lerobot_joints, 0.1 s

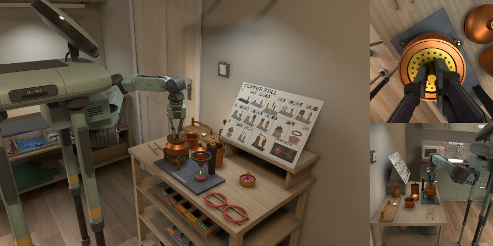R joints -61 106 69 129 -115 -96 47, 562 -43 172, 1 2 -100, 87 -49 0, 11. Torso joints 621. Base. Camera -121 -1011 715, 56 74 -38, 80 -61 0
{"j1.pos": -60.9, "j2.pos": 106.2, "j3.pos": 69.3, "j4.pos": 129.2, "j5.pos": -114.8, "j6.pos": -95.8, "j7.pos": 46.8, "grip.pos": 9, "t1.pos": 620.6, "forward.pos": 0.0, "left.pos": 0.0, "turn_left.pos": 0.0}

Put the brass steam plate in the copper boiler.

{"j1.pos": -60.9, "j2.pos": 105.4, "j3.pos": 70.4, "j4.pos": 130.0, "j5.pos": -113.4, "j6.pos": -95.1, "j7.pos": 46.5, "grip.pos": 6, "t1.pos": 620.7, "forward.pos": 0.0, "left.pos": 0.0, "turn_left.pos": 0.0}
